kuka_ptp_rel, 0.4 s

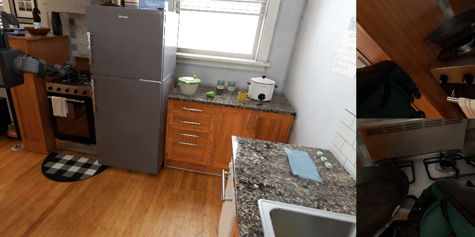R joints 68 0 -38 30 37 -43 54, 827 -43 956, 19 60 -78, 93 -36 -6, 46, tips 15 16 124, 21 77 125, 4 77 125, -12 78 122. L joints 98 10 -105 106 60 -115 137, 481 31 1001, 18 19 -97, -68 -68 -26, 23, tips 14 -28 124, 21 -65 126, 4 -66 125, -13 -66 122. Torso joints 345. Base. Camera -1444 -1570 1597, 91 12 -40, 16 -99 7

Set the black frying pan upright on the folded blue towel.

R: GRIP(31.6)
R: SET_thumb({thumb_x 0.0, thumb_y 7.8, thumb_z 0.0})
R: SET_index({index_x 0.0, index_y -7.8, index_z 0.0})
R: SET_middle({middle_x 0.0, middle_y -8.7, middle_z 0.0})
R: SET_ring({ring_x 0.0, ring_y -9.5, ring_z 0.1})
L: GRIP(22.6)
